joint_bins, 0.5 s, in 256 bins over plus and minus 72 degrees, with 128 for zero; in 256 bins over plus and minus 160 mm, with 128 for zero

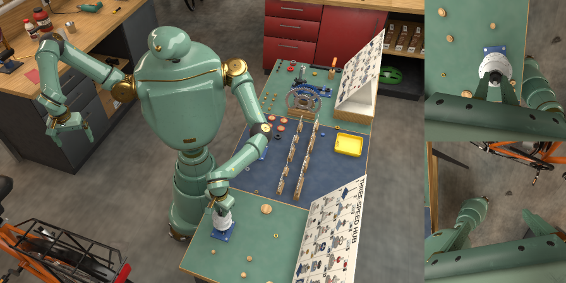R joints 18 138 -9 116 163 -93 39, 306 -419 1269, 0 0 -100, 0 -100 0, 110. L joints 74 15 -71 69 107 -118 -137, 544 91 999, 0 1 -100, -73 -68 -1, 24. Torso joints 409. Base. Camera 1226 52 2143, -68 3 -73, 13 99 -8

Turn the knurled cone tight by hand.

128 128 128 128 128 128 128 255 125 128 133 129 126 125 85 0 128 128 128 128
